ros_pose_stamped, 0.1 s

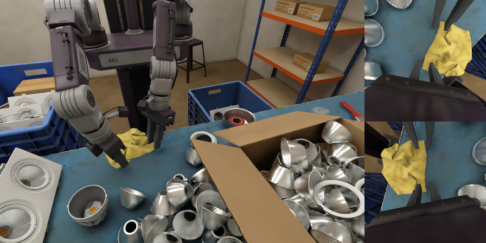R 528 -143 31, -15 17 -97, 84 54 -4, 24. L 479 -28 31, 8 -21 -97, -86 -51 4, 24. Camera 972 -69 512, -75 22 -63, 29 96 -1
right_pose: {position: {x: 0.5282, y: -0.1433, z: 0.0307}, orientation: {x: -0.480, y: -0.870, z: -0.038, w: 0.109}}
right_gripper: {position: 0.0239}
left_pose: {position: {x: 0.4786, y: -0.0275, z: 0.0306}, orientation: {x: 0.865, y: -0.490, z: 0.088, w: 0.071}}
left_gripper: {position: 0.0242}

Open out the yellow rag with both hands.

right_pose: {position: {x: 0.5267, y: -0.1439, z: 0.0163}, orientation: {x: -0.497, y: -0.860, z: -0.040, w: 0.109}}
left_pose: {position: {x: 0.4804, y: -0.0262, z: 0.0169}, orientation: {x: 0.861, y: -0.496, z: 0.087, w: 0.072}}
